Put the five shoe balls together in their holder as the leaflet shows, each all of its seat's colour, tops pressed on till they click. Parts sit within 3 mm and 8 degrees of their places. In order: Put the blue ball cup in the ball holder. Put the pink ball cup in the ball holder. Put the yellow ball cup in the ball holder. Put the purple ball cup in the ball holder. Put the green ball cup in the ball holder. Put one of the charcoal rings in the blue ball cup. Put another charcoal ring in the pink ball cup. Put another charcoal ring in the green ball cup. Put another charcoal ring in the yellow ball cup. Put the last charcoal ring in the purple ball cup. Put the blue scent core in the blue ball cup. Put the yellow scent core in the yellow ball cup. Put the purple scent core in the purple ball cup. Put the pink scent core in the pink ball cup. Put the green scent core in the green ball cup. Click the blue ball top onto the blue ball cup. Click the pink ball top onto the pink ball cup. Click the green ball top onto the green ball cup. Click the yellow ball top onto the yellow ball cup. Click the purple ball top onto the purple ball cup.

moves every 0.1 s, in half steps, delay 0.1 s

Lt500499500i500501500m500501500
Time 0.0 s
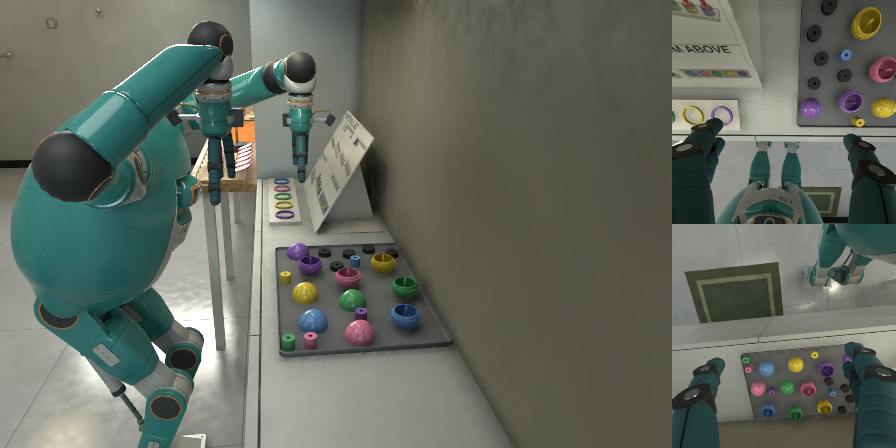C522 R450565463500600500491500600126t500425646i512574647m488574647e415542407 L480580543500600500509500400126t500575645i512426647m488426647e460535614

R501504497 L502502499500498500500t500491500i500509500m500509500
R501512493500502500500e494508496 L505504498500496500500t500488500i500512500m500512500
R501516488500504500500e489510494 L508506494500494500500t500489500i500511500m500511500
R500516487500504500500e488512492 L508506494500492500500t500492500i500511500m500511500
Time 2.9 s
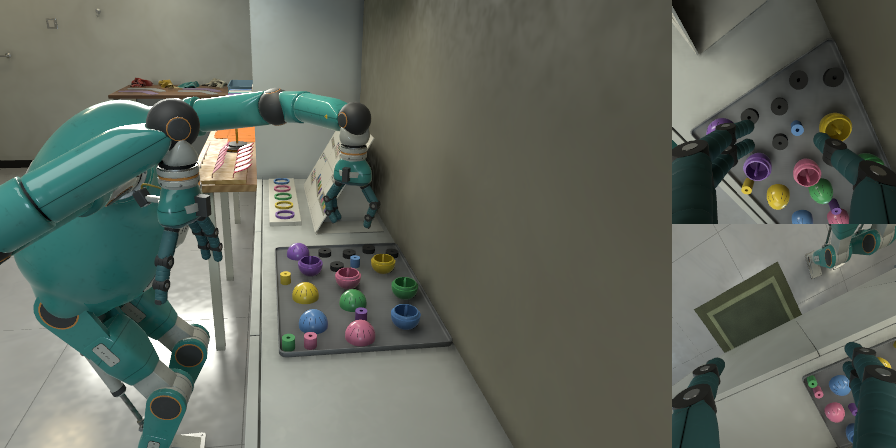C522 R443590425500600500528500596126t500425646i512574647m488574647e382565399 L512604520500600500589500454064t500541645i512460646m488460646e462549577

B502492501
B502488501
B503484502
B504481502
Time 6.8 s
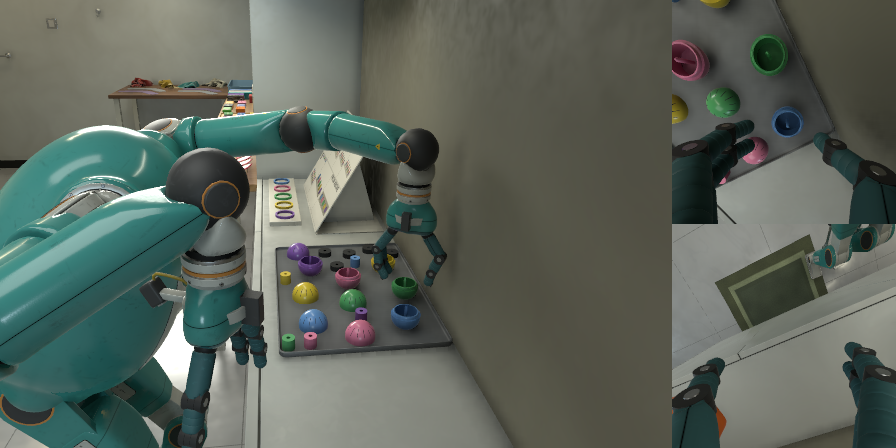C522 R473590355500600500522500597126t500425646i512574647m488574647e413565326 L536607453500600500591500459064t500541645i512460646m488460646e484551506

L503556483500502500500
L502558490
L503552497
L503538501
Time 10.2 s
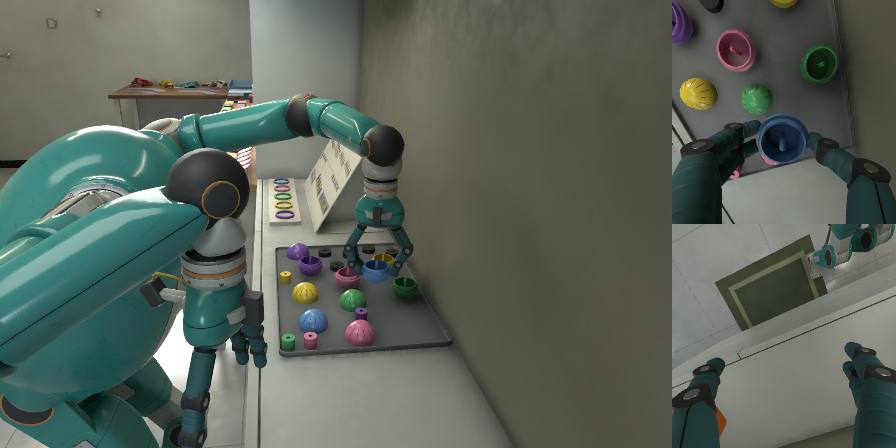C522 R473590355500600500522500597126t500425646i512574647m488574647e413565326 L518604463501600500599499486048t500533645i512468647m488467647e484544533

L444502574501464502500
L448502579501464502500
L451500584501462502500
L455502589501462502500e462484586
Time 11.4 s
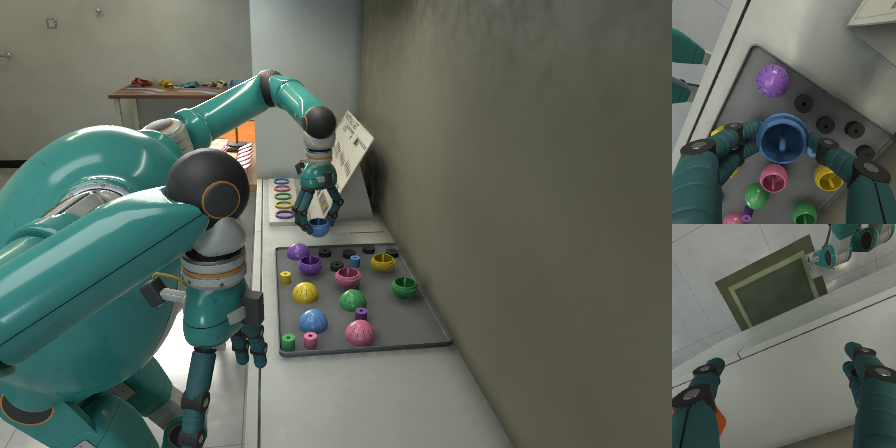C522 R473590355500600500522500597126t500425646i512574647m488574647e413565326 L491606521500600500576500565048t500533645i512468647m488467647e452539587

L479500593501464502500
L480498595500464500500
L481496599502464499500
L483498598503464501500
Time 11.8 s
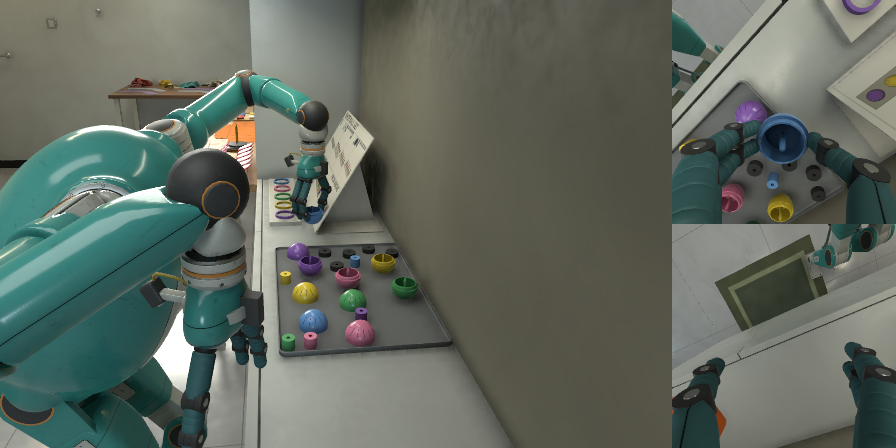C522 R473590355500600500522500597126t500425646i512574647m488574647e413565326 L487606542500600499555500584048t500533645i512468647m488467647e433541598

L484500595501462502500
L484500595500462500500
L485498593500464500500
L484498595501464502500
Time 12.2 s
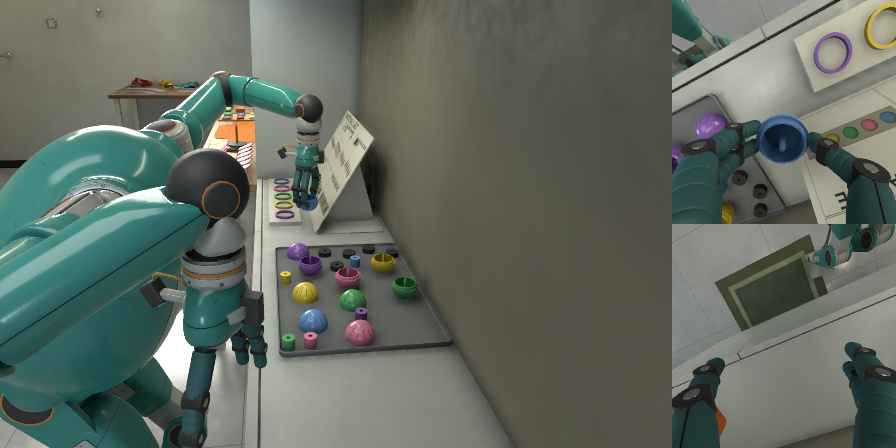C522 R473590355500600500522500597126t500425646i512574647m488574647e413565326 L483606564500600499529501596048t500533645i512468647m488467647e417543603

L481498599503464501500
L482498596502464499500
L487498592500464500500
L490500593500464500500
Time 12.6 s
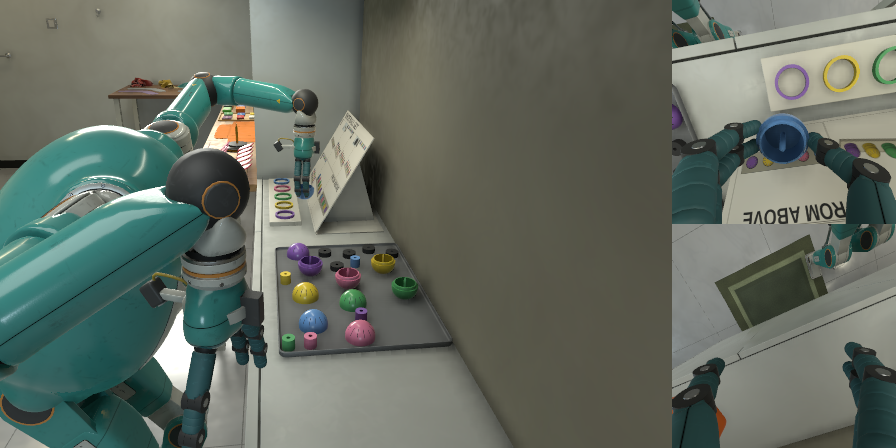C522 R473590355500600500522500597126t500425646i512574647m488574647e413565326 L479605585499600499501501600048t500533645i512468647m488467647e406543604

L490500597503464501500
L488502598503464501500
L486502594500464500500
L485502593500464500500
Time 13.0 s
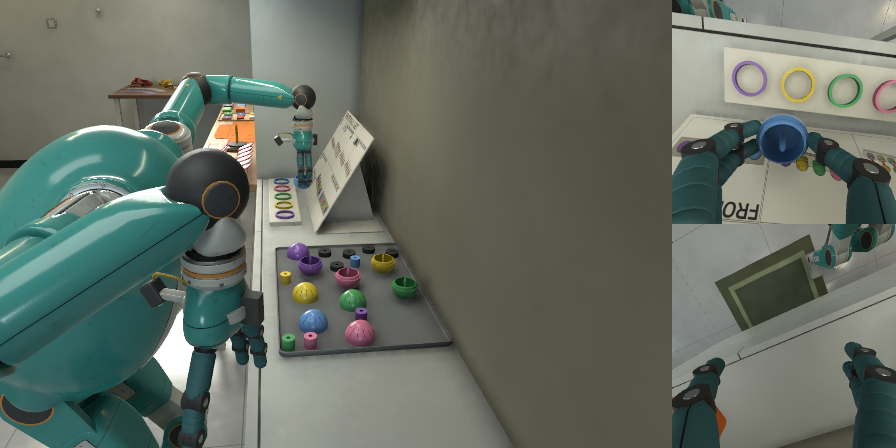C522 R473590355500600500522500597126t500425646i512574647m488574647e413565326 L477606607499600499473501596048t500533645i512468647m488467647e402543603

L486500590502464499500
L483502593502462499500
L479504598503462501500
L479502598501464502500
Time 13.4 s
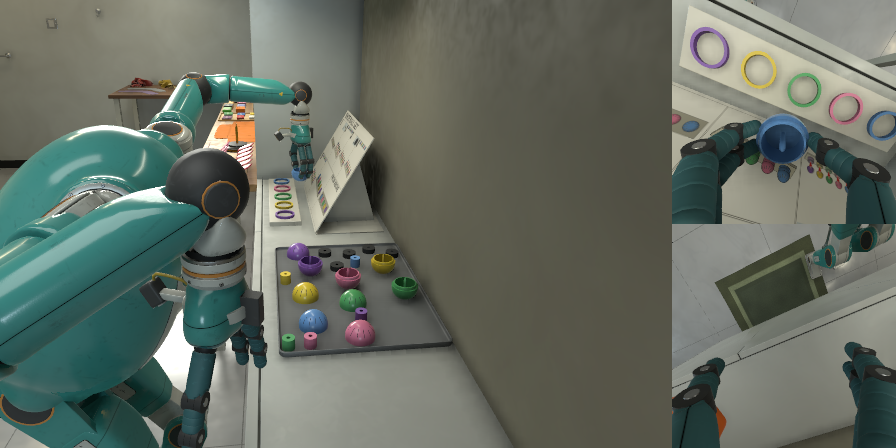C522 R473590355500600500522500597126t500425646i512574647m488574647e413565326 L473606628500600499447501585048t500533645i512468647m488467647e403544604

L480498595500464500500
L479496593502464499500
L477498594503464501500
L477510590503466501500e555510499
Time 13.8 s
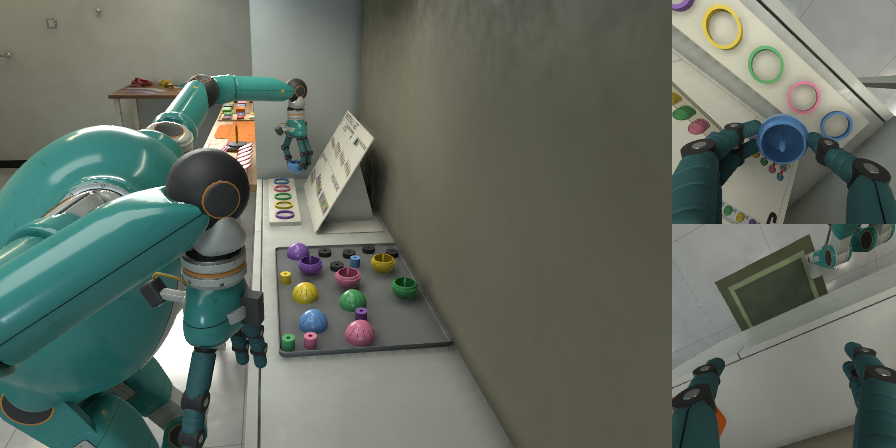C522 R473590355500600500522500597126t500425646i512574647m488574647e413565326 L468606649500600498425501567048t500533645i512468647m488467647e411546604

L481522579502470499500
L486530557502478499500
L488538532503488501500
L495524513
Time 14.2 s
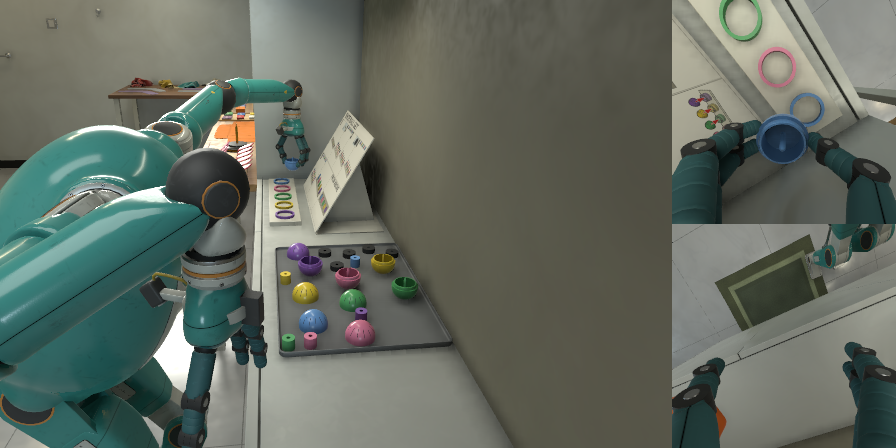C522 R473590355500600500522500597126t500425646i512574647m488574647e413565326 L464611663500600498414501551048t500533645i512468647m488467647e421550604

hold
L500500500
hold
hold
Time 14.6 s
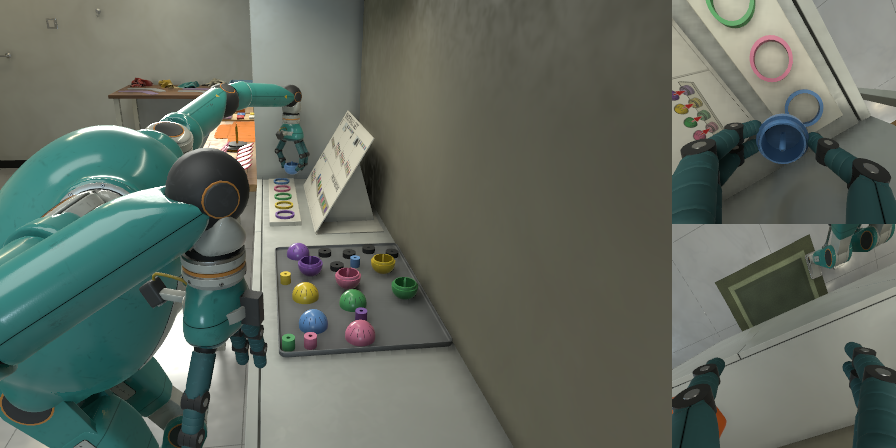C522 R473590355500600500522500597126t500425646i512574647m488574647e413565326 L464613664500600499413500550048t500533645i512468647m488467647e421550604

hold
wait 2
L483504497
L466508493
L459516492
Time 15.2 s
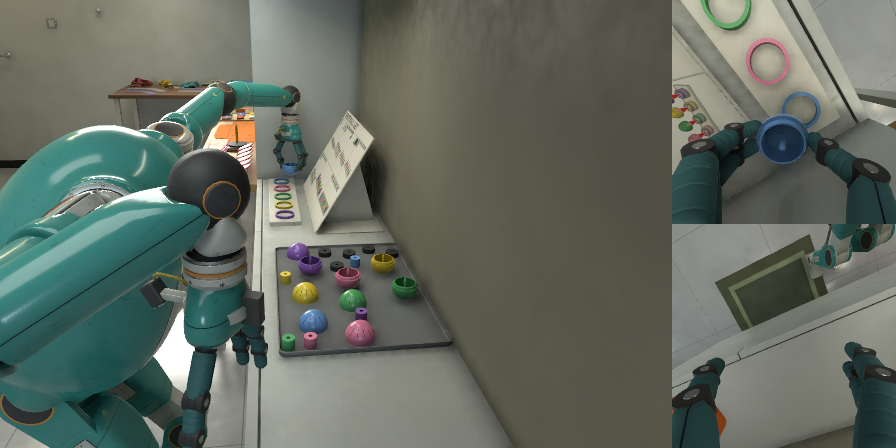C522 R473590355500600500522500597126t500425646i512574647m488574647e413565326 L460614664500600499413500550048t500533645i512468647m488467647e416549604

L464524492
L476524496
L488520499
L496516500
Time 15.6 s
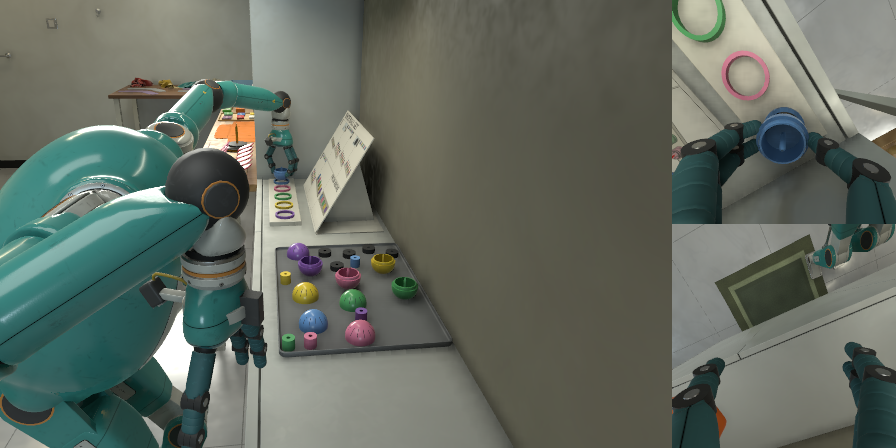C522 R473590355500600500522500597126t500425646i512574647m488574647e413565326 L454619663500600499413500550048t500533645i512468647m488467647e410548605

L500512500
L502508499
L502506499
hold
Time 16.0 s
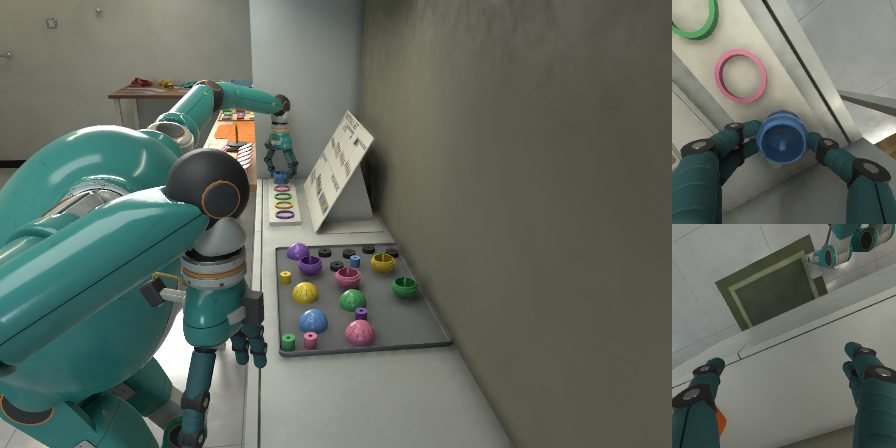C522 R473590355500600500522500597126t500425646i512574647m488574647e413565326 L454621663500600499413500550048t500533645i512468647m488467647e410548605

L499502498
hold
hold
L500504500t500492499i500507499m500507499
L500506500t500497500i500502500m500502500
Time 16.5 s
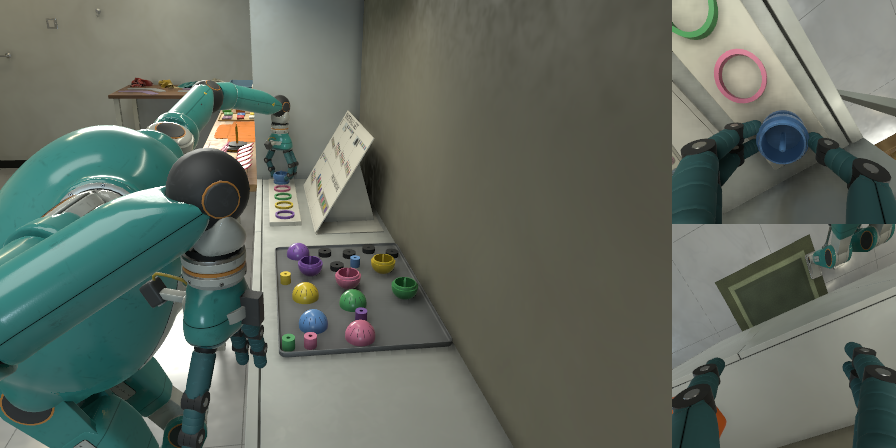C522 R473590355500600500522500597126t500425646i512574647m488574647e413565326 L454621663500600499413500550048t500533645i512468647m488467647e410548605

L499508498t500501500i500499500m500499500
Lt500502500i500498500m500498500
Lt500503500i500496500m500496500
L500496500t500504500i500495500m500495500
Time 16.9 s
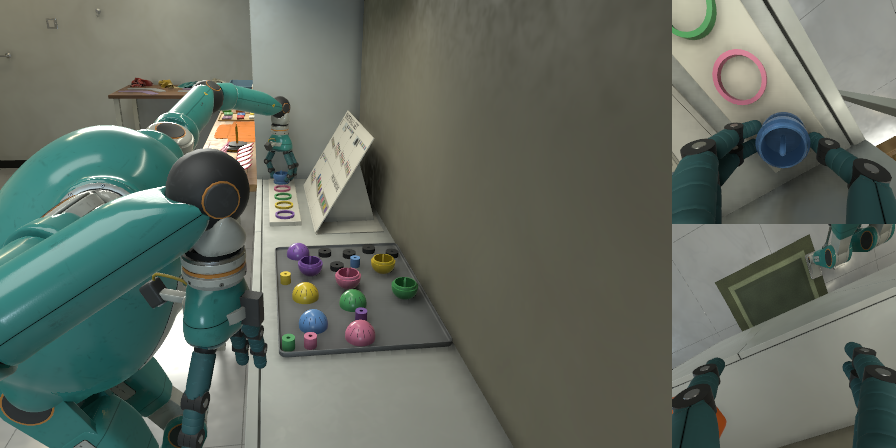C522 R473590355500600500522500597126t500425646i512574647m488574647e413565326 L454622662500600499413500550051t500534645i512467647m488466647e410548605

L498482501t500506500i500493500m500494500
L497468499m500496500
L500450496
L503438488500502500500
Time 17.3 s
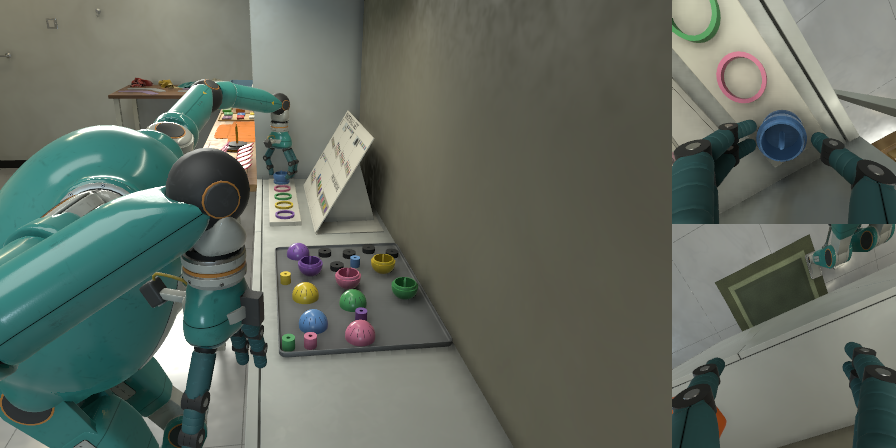C522 R473590355500600500522500597126t500425646i512574647m488574647e413565326 L454617662500600499413500550062t500540645i512461647m488461647e408547605

L511442457500510500500
L523456426498520501500
L530476407498524501500
L534494396500524500500e461500496
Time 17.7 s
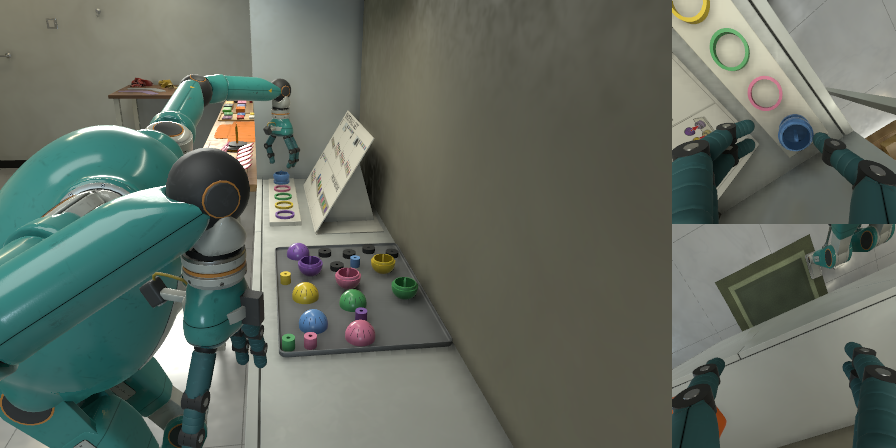C522 R473590355500600500522500597126t500425646i512574647m488574647e413565326 L458606650500600499419500559063t500541645i512460647m488460647e399544603

L533500395500526500500
L534500396497526499500
L535500398497526499500
L536500396498526501500
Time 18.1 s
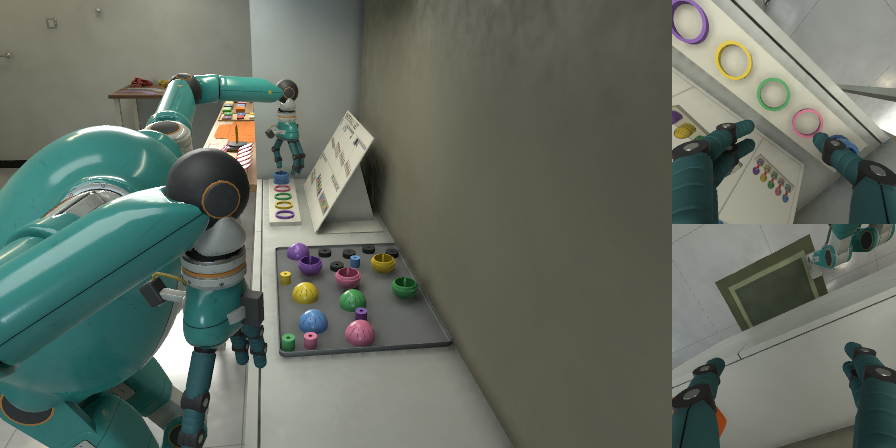C522 R473590355500600500522500597126t500425646i512574647m488574647e413565326 L465605627500600500432500573063t500541645i512460647m488460647e395544603

L536502391498526501500
L535502389498524501500
L534498392498524501500
L536496396499526498500
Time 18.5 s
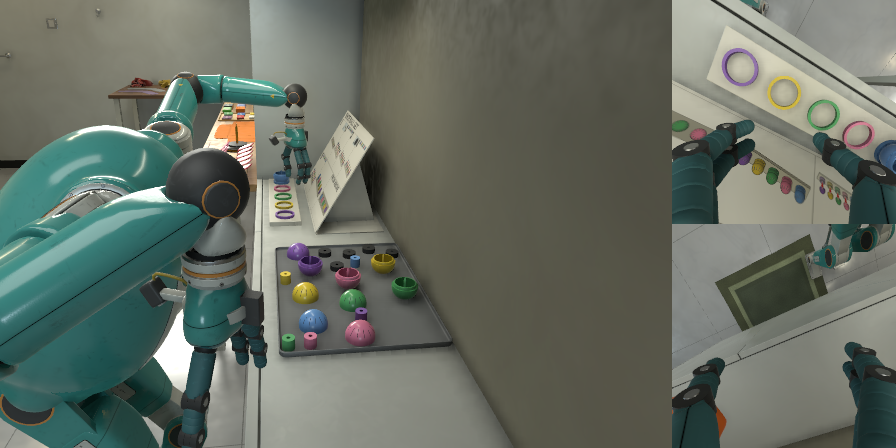C522 R473590355500600500522500597126t500425646i512574647m488574647e413565326 L473606603499600500447500585063t500541645i512460647m488460647e400543603

L537500397499526498500
L536502400498526501500
L534502396498526501500
L532498393499526498500e567498493
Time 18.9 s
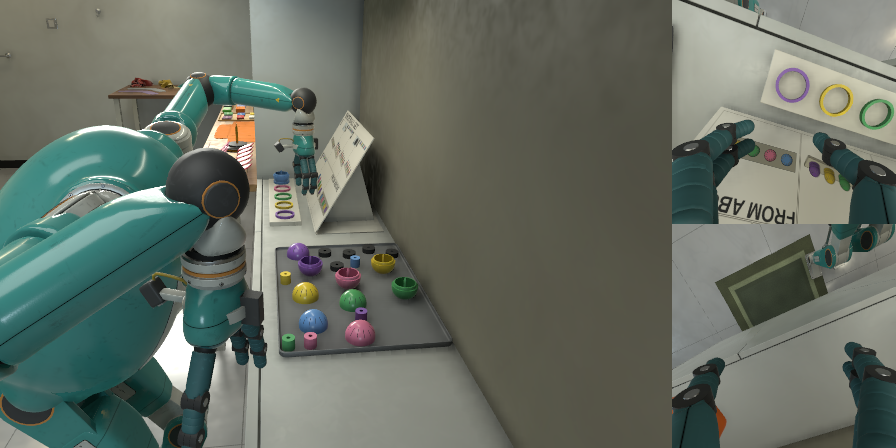C522 R473590355500600500522500597126t500425646i512574647m488574647e413565326 L481605580499600500466500594063t500541645i512460647m488460647e412544603

L530498394499526498500e571490487
L530500396498524501500
L530504396498524501500
L533504395500526500500
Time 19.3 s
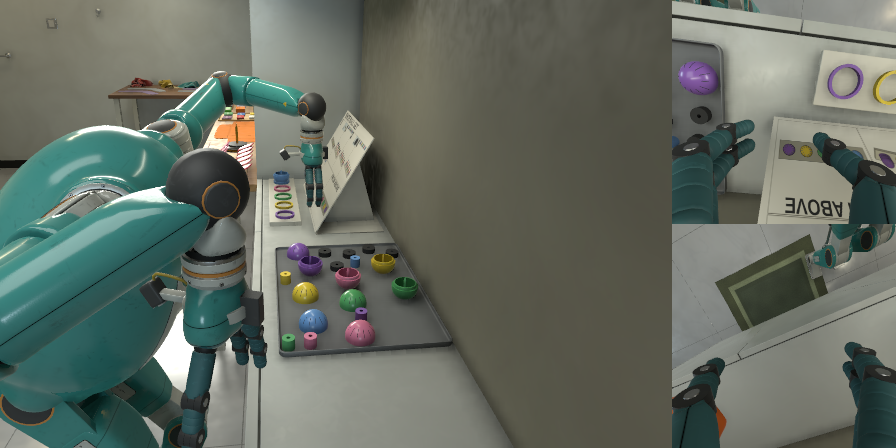C522 R473590355500600500522500597126t500425646i512574647m488574647e413565326 L488605557499600500485500599063t500541645i512460647m488460647e430542599

L533502395499526498500
L533498395497526499500
L532496397498526501500e587492445
L532498397500524500500
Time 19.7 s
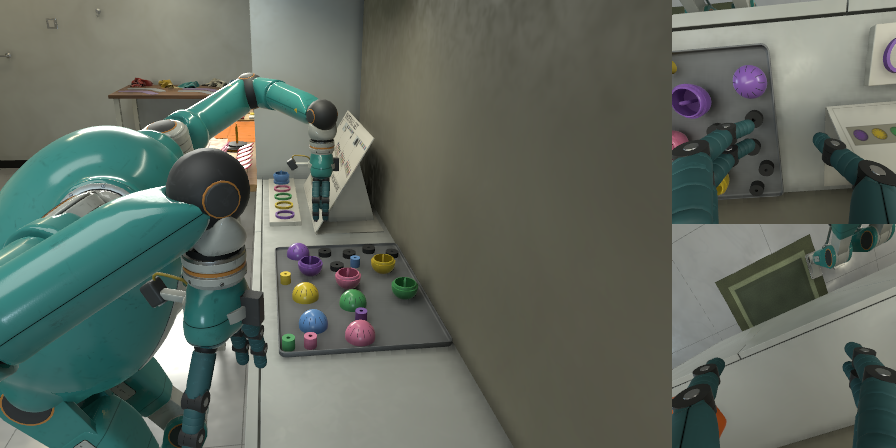C522 R473590355500600500522500597126t500425646i512574647m488574647e413565326 L495605533500600500505500600063t500541645i512460647m488460647e450541589

L534500396499526498500
L534502396499526498500
L534500396499526498500
L532498397499526498500
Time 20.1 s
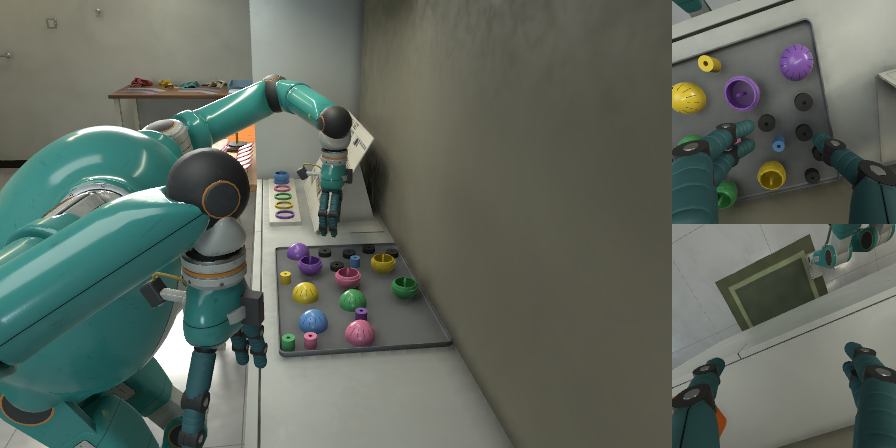C522 R473590355500600500522500597126t500425646i512574647m488574647e413565326 L502606510500600500524500597063t500541645i512460647m488460647e468542573

L530508403500522500500e555504418
L525524411500520500500e547508421
L516534440497514499500
L506536471497508499500
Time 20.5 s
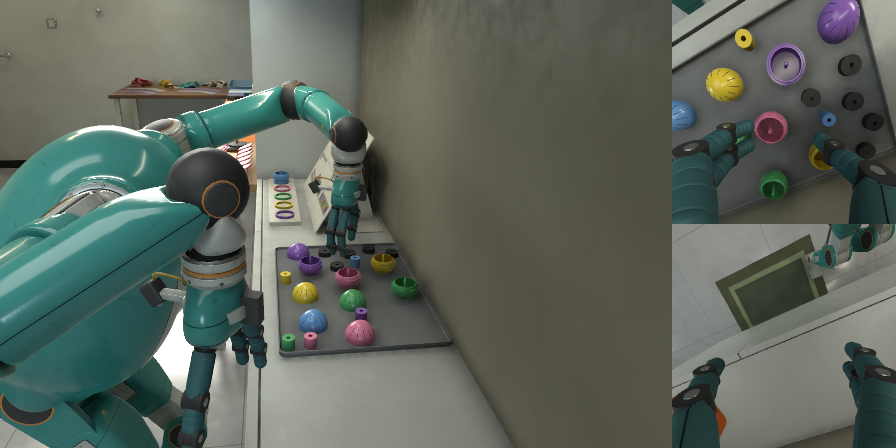C522 R473590355500600500522500597126t500425646i512574647m488574647e413565326 L508609490500600501540500592063t500541645i512460647m488460647e478544556

L500522491
hold
hold
hold
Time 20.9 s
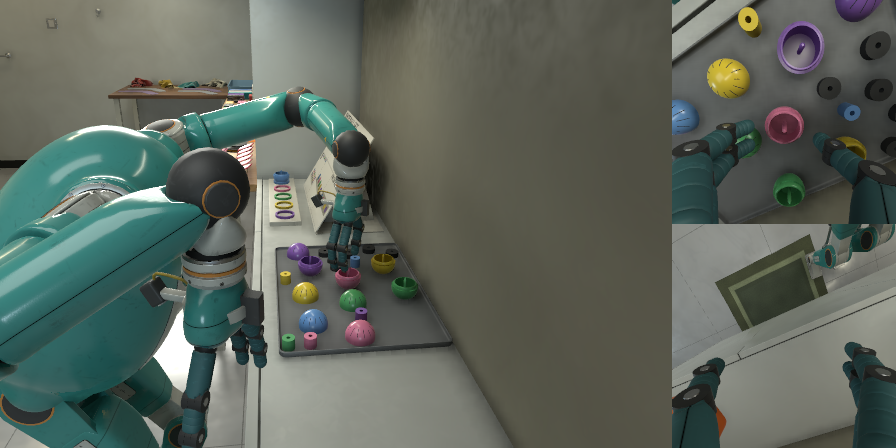C522 R473590355500600500522500597126t500425646i512574647m488574647e413565326 L509613487500600500542500591063t500541645i512460647m488460647e479546555

hold
hold
hold
L502516499
L504532498
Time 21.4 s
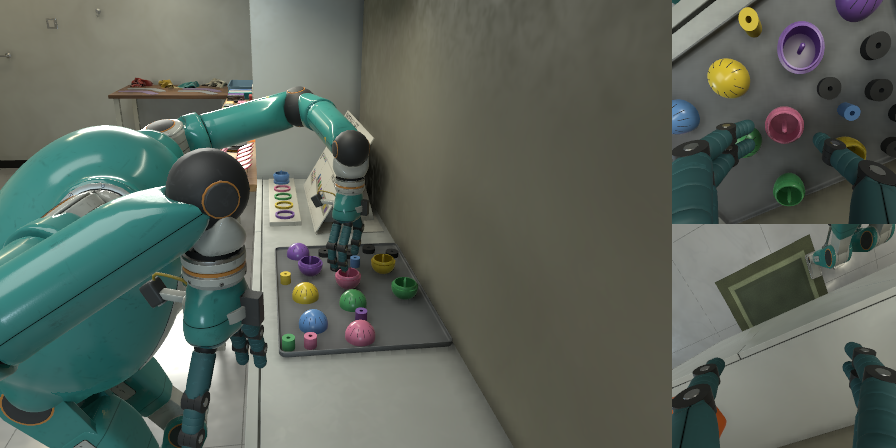C522 R473590355500600500522500597126t500425646i512574647m488574647e413565326 L509614487500600500542500591063t500541645i512460647m488460647e479546555

L504538500
L505536502
L502530499
L501520497
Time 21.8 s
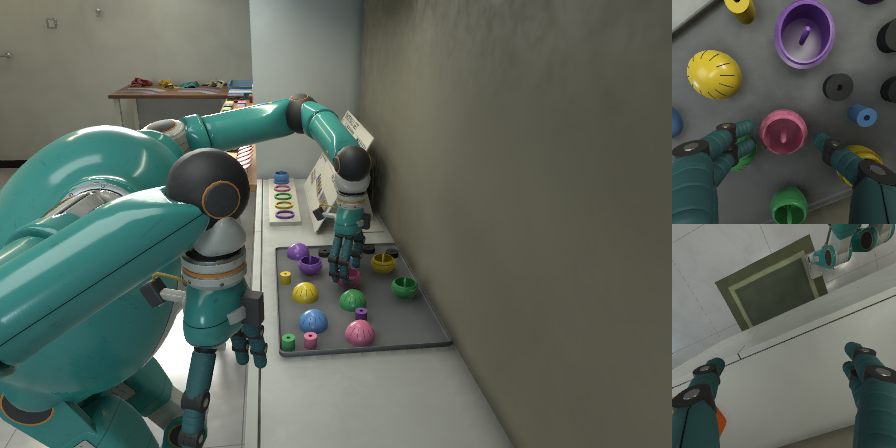C522 R473590355500600500522500597126t500425646i512574647m488574647e413565326 L510622487500600500542500591063t500541645i512460647m488460647e480550555

L500510500
hold
hold
hold
L500502500t500495500i500505500m500505500
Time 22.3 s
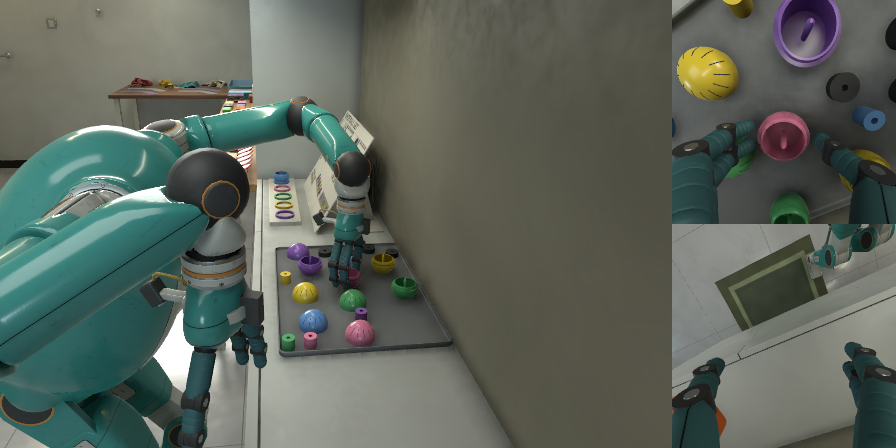C522 R473590355500600500522500597126t500425646i512574647m488574647e413565326 L510623487500600500542500591063t500541645i512460647m488460647e480551555

hold
L500504500t500495500i500505500m500505500
Lt500495500i500505500m500505500
L502502499t500495500i500505500m500505500
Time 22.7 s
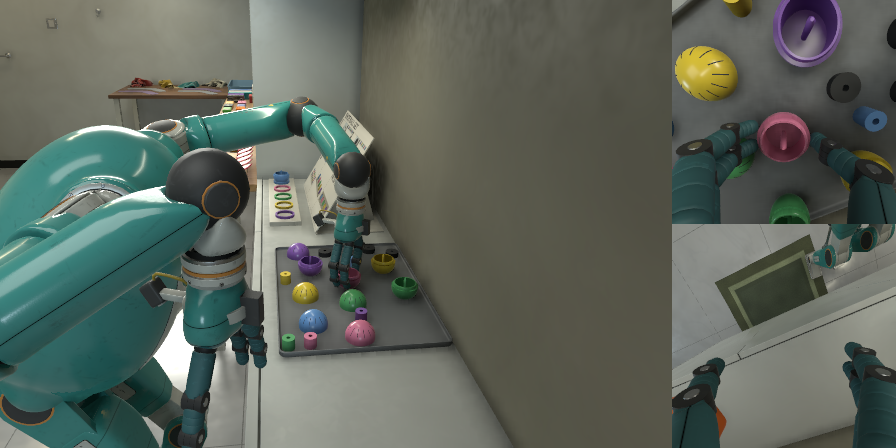C522 R473590355500600500522500597126t500425646i512574647m488574647e413565326 L510624487500600500542500591053t500535646i512465647m488465647e480552555

Lt500495500i500505500m500505500
Lt500500499i500500499m500505500
L500498500t500496499i500503499m500503499
L500488500t500491498i500506499m500505499
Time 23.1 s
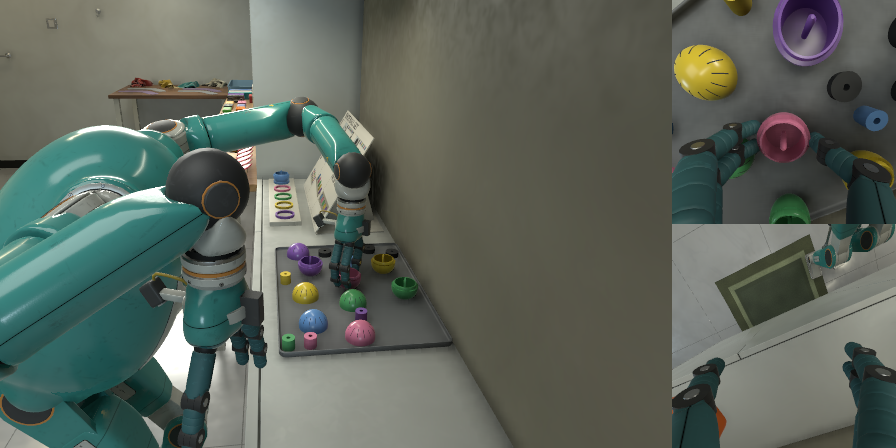C522 R473590355500600500522500597126t500425646i512574647m488574647e413565326 L510624487500600500542500591050t500535645i512467646m488468647e480552555

L501474502t500487498i500509499m500507498
L501460502m500508498
L498452501i500509499m500509498
L500454500
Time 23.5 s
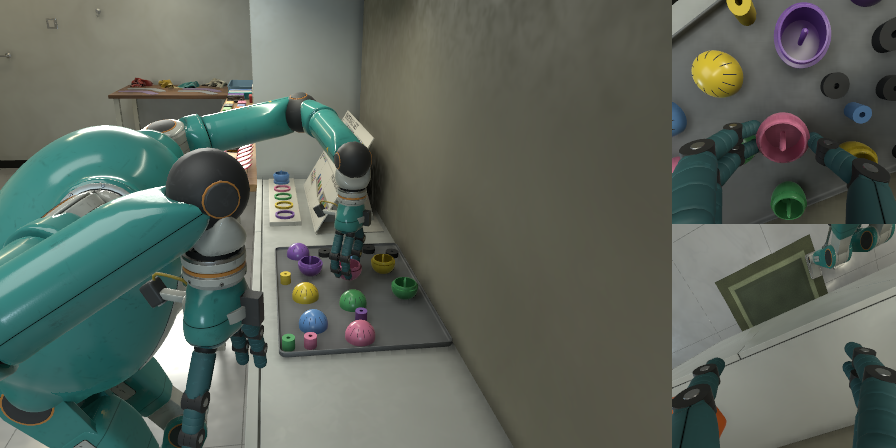C522 R473590355500600500522500597126t500425646i512574647m488574647e413565326 L510616487500600500542500591047t500532645i512467646m488468646e479548555

L500460500
L500478500
hold
L500500500
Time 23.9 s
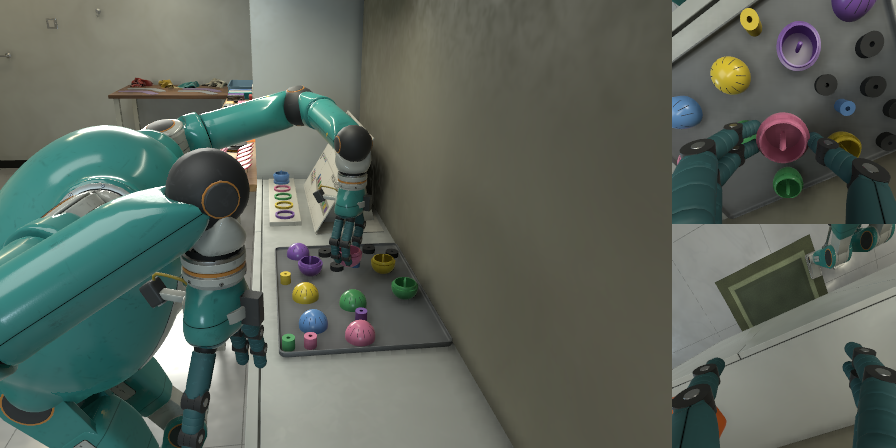C522 R473590355500600500522500597126t500425646i512574647m488574647e413565326 L510610488500600500542500591047t500532645i512467647m488468646e479545555

hold
L499498503
L490484518
L480472538
L472478563
L463490583
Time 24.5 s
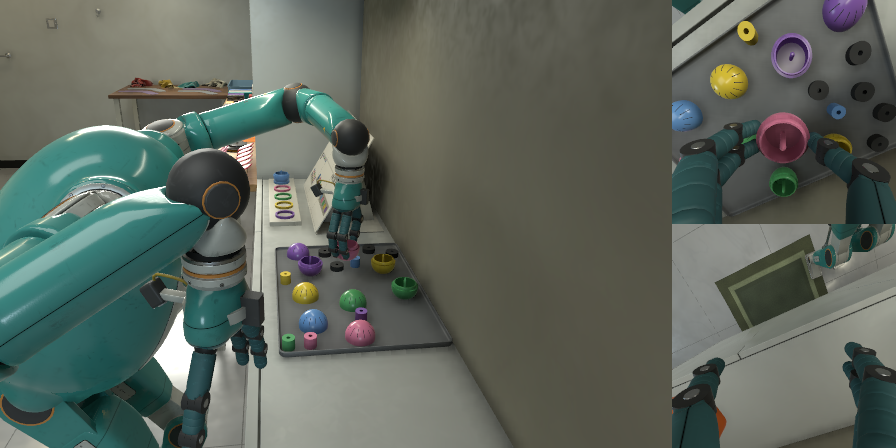C522 R473590355500600500522500597126t500425646i512574647m488574647e413565326 L507606493500600500542500591047t500532645i512467647m488468646e474543563

L458500592e443492581
L457504592
L458502596
L463500601
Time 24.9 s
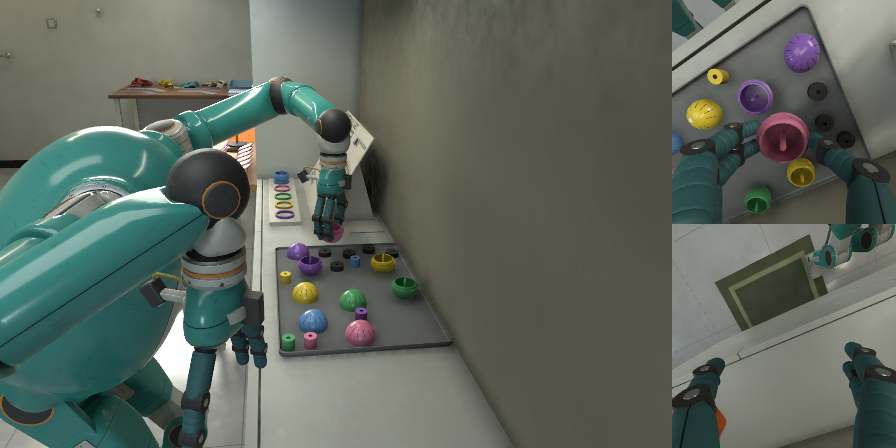C522 R473590355500600500522500597126t500425646i512574647m488574647e413565326 L498606514500600499542500591047t500532645i512467647m488468646e460542582

L467500605
L468500607
L468500603e409496551
L469502600
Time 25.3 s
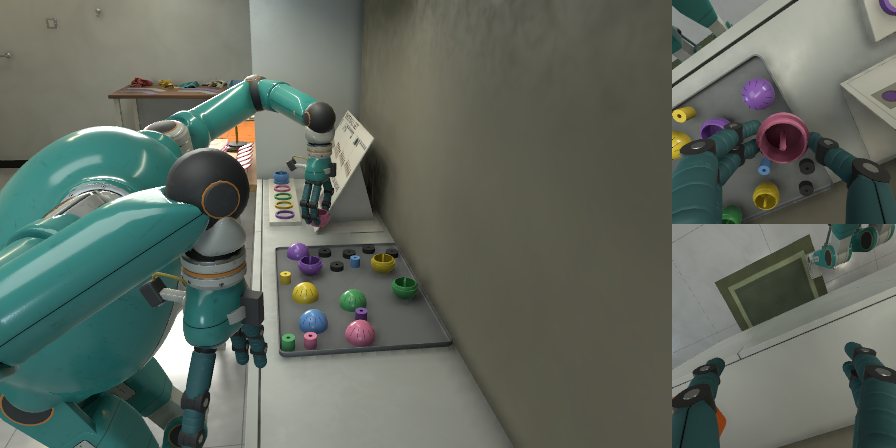C522 R473590355500600500522500597126t500425646i512574647m488574647e413565326 L490606537500600499542501591047t500532645i512468647m488468646e440543596

L468504603
L466504604
L468500603
L472500603
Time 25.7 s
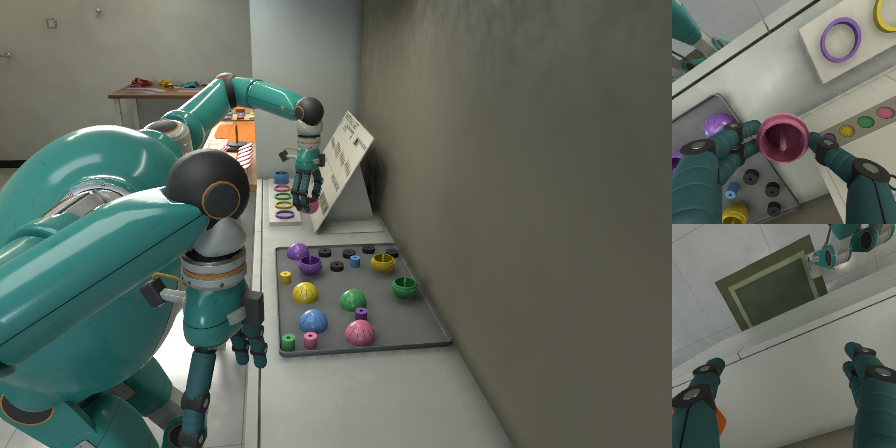C522 R473590355500600500522500597126t500425646i512574647m488574647e413565326 L483607560500600499542501591047t500532645i512468647m488468646e419543603

L472498603
L470496604
L474496602
L476498601
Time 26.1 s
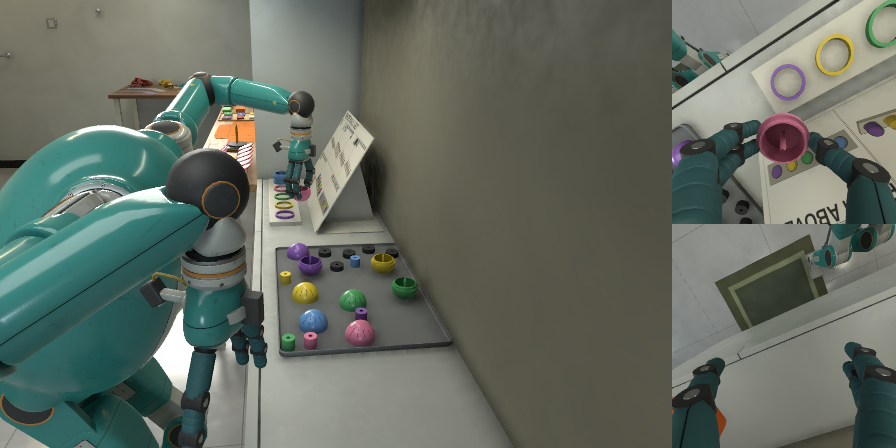C522 R473590355500600500522500597126t500425646i512574647m488574647e413565326 L477606583500600499542501591047t500532645i512468647m488468646e403543603

L476500601
L474500602e469506499
L471502601
L471502601
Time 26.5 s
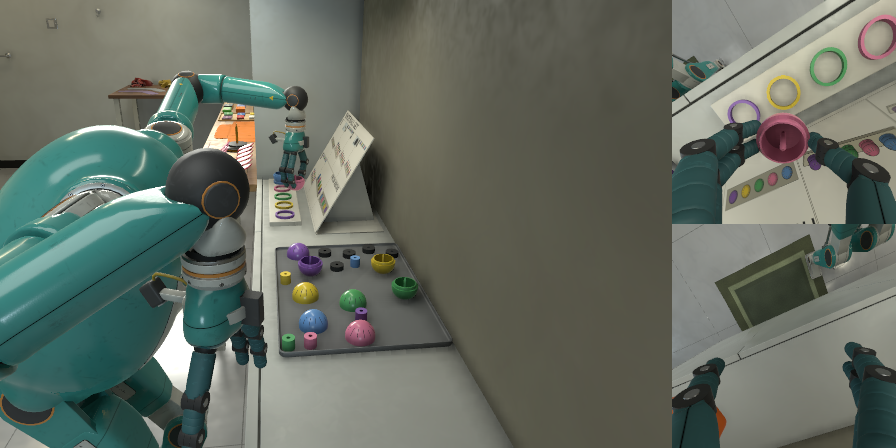C522 R473590355500600500522500597126t500425646i512574647m488574647e413565326 L471606606500600499542501591047t500532645i512468647m488468646e396543603

L471504599503500501500
L471506595
L472518588
L474528578
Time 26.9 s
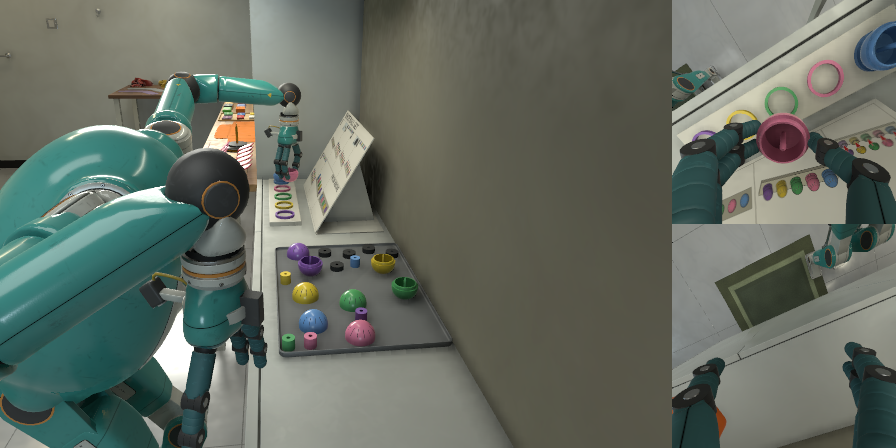C522 R473590355500600500522500597126t500425646i512574647m488574647e413565326 L464607627500600499542501591047t500532645i512468647m488468646e394543603

L485534553
L494536525
L499524507
hold
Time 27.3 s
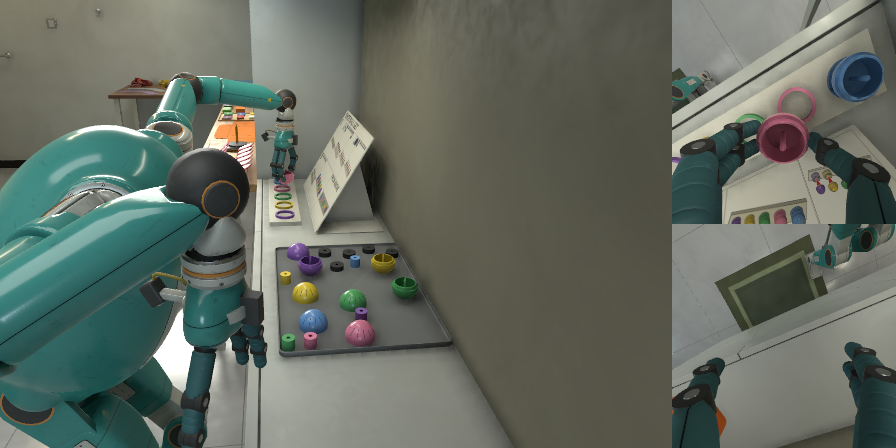C522 R473590355500600500522500597126t500425646i512574647m488574647e413565326 L461615637500600500542501591047t500532645i512468647m488468646e396544603

hold
hold
hold
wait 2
L494502511
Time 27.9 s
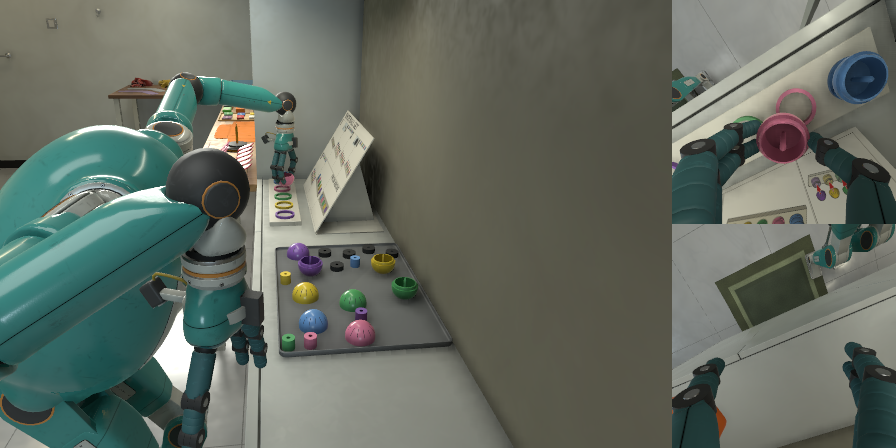C522 R473590355500600500522500597126t500425646i512574647m488574647e413565326 L461615637500600500542500591047t500532645i512468647m488468646e396544603

L488504521
L485510525
L486512522
L491514515
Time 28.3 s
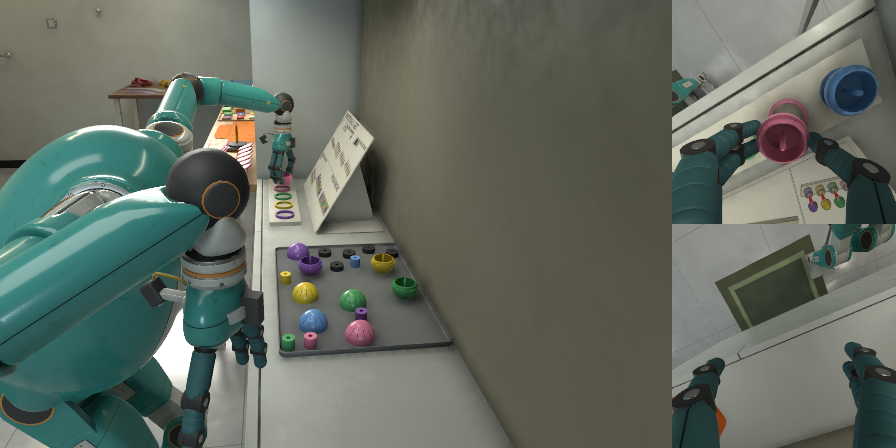C522 R473590355500600500522500597126t500425646i512574647m488574647e413565326 L458617642500600500542500591047t500532645i512468647m488468646e396544603

L498516510
L500516504
L498514501
L498510501
